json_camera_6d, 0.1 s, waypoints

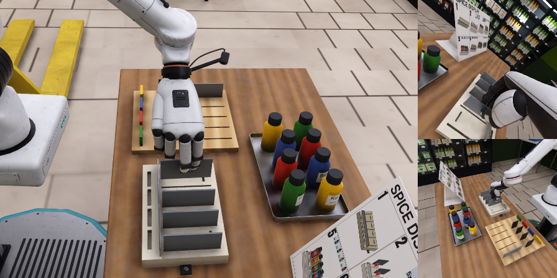R -51 53 999, -8 78 62, 15 62 -77, 0, tips 22 55 176, 34 75 178, 10 74 177, -14 60 80, -31 59 73. Base. Camera 1644, 6 -76 -65
{"arm": {"position": [-0.051, 0.053, 0.999], "rotation": [0.985, -0.037, 0.166, 0.152, 0.625, -0.766], "gripper": 0.000, "thumb": [0.022, 0.055, 0.176], "index": [0.034, 0.075, 0.178], "middle": [0.010, 0.074, 0.177], "ring": [-0.014, 0.060, 0.080], "little": [-0.031, 0.059, 0.073]}, "base": [0.000, 0.000, 0.000]}

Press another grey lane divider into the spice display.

{"arm": {"position": [-0.051, 0.071, 1.013], "rotation": [0.985, -0.046, 0.165, 0.158, 0.615, -0.773], "gripper": 0.000, "thumb": [0.025, 0.080, 0.166], "index": [0.031, 0.062, 0.173], "middle": [0.008, 0.062, 0.171], "ring": [-0.014, 0.061, 0.080], "little": [-0.030, 0.058, 0.073]}, "base": [0.000, 0.000, 0.000]}
